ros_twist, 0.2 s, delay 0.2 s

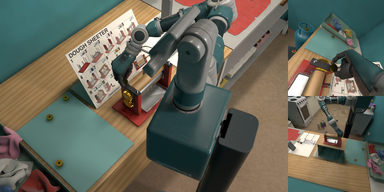R 388 -289 194, 0 0 -100, 44 90 0, 3, tips 1 35 124, 30 61 125, 6 45 70, -10 42 62, -22 41 56. Base. Camera -39 460 1220, 25 -55 -80, -91 -41 0

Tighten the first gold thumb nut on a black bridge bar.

twist: {linear: {x: 0.000, y: 0.000, z: 0.000}, angular: {x: 0.00, y: 0.00, z: 0.00}}
gripper: {position: 0.000}
thumb: {thumb_x: 0.000, thumb_y: 0.000, thumb_z: 0.000}
index: {index_x: -0.006, index_y: 0.009, index_z: 0.005}
middle: {middle_x: 0.000, middle_y: 0.000, middle_z: 0.000}
ring: {ring_x: 0.000, ring_y: 0.000, ring_z: 0.000}
little: {little_x: 0.000, little_y: 0.000, little_z: 0.000}
cmd_vel: {linear: {x: 0.000, y: 0.000}, angular: {z: 0.00}}
